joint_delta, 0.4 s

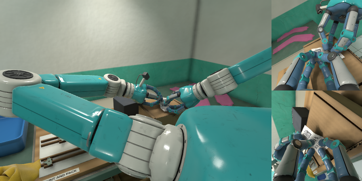R joints 130 22 -100 104 -125 28 129, 402 196 118, 36 70 -61, -82 -6 -56, 16, tips 0 -16 123, 15 0 123, 0 14 122, -15 0 123. L joints 61 102 -60 125 -11 29 -146, 432 235 133, 33 -87 -35, -81 -46 37, 0, tips 0 6 122, 6 0 123, 0 -6 123, -6 0 122. Torso joints 294. Base. Camera -200 258 415, 92 11 -37, 12 -99 0

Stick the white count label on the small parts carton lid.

R492497502502490506504503t500499500i501500501m500503501r500500500 L500499499499500499499500t500482488i471500477m499531473r525500481 B500500500
